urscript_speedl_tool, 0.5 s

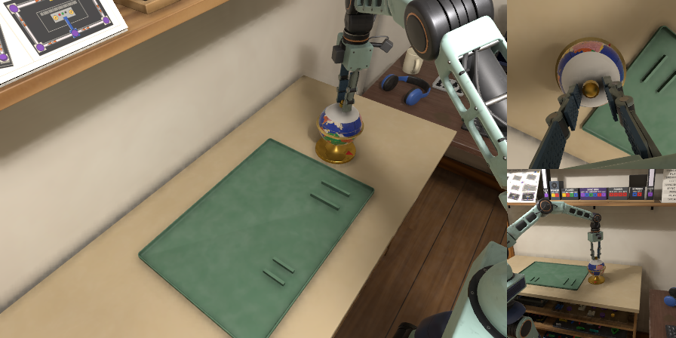R 243 595 850, 0 100 0, 18 0 -98, 36. Base. Camera 791, -2 72 70, 100 3 0

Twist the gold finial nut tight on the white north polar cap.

speedl(in_tool([0.000, 0.000, 0.001, 0.00, 0.01, -1.92]), a=5)
rq_move(188)
set_base([0.000, 0.000, 0.000])
